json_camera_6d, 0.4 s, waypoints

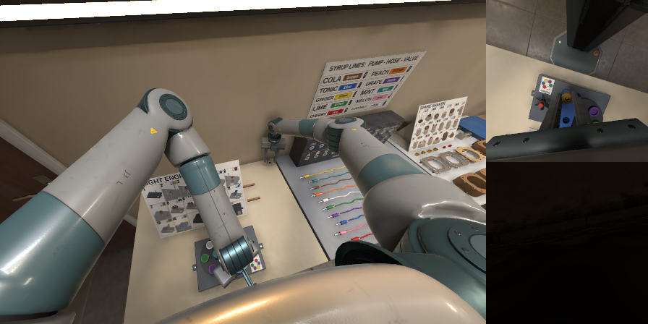R 167 -12 1002, 0 64 77, 100 5 -4, 48. L -15 375 567, 1 65 76, -75 51 -42, 25. Base. Camera 811, 0 -64 -76
{"right": {"position": [0.167, -0.012, 1.002], "rotation": [0.062, -0.764, 0.642, 0.998, 0.048, -0.039], "gripper": 0.048}, "left": {"position": [-0.015, 0.375, 0.567], "rotation": [0.660, 0.564, -0.496, -0.751, 0.507, -0.422], "gripper": 0.025}, "base": [0.000, 0.000, 0.000]}

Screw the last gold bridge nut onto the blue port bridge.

{"right": {"position": [0.167, -0.012, 1.002], "rotation": [0.062, -0.764, 0.643, 0.998, 0.048, -0.039], "gripper": 0.048}, "left": {"position": [-0.015, 0.374, 0.567], "rotation": [0.660, 0.563, -0.497, -0.751, 0.506, -0.423], "gripper": 0.040}, "base": [0.000, 0.000, 0.000]}
